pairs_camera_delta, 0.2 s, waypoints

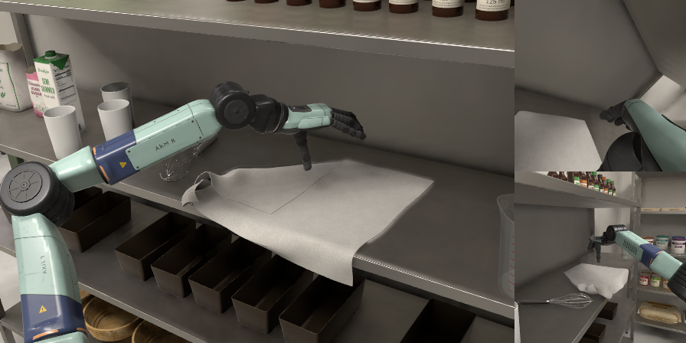R 148 -47 1197, 51 70 50, 81 -58 -2, 96, tips 15 -13 123, 21 101 126, 4 106 125, -13 107 122, -27 101 104. Camera 640, -8 -88 -46

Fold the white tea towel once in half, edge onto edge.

position x=-11 y=-1 z=+15 rotation rx=-0.4 ry=-4.6 rz=+0.4 thumb thumb_x=+0 thumb_y=+0 thumb_z=+0 index index_x=+0 index_y=+4 index_z=-2 middle middle_x=+0 middle_y=+0 middle_z=+0 ring ring_x=+0 ring_y=+0 ring_z=+0 little little_x=-1 little_y=+3 little_z=-2
